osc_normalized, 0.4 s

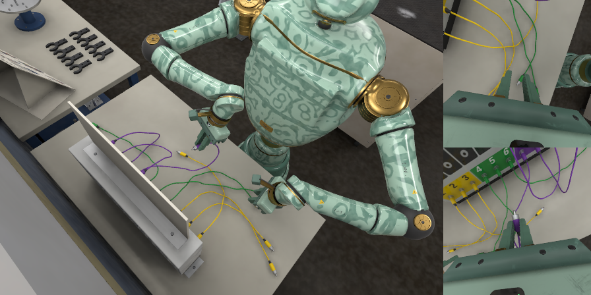R 392 -97 203, 41 -12 -90, -27 -96 1, 12. L 370 141 132, 5 -42 -91, -99 -12 0, 24. Base. Camera 715 209 982, -41 -28 -87, -69 72 9

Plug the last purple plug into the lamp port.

[0.446, 0.426, -0.004, -0.008, 0.007, 0.321, 1.00, 0.000, 0.000, 0.000, 0.000, 0.000, 0.000, 0.56, 0.000, 0.000, 0.000]
